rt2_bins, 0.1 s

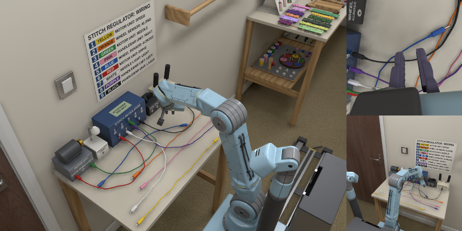R 548 -123 955, 21 -34 -91, -85 -52 0, 18. Base. Camera -134 749 1939, 44 -59 -67, -80 -59 -1

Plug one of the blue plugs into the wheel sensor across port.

0 126 126 127 128 128 114 192 128 128 128
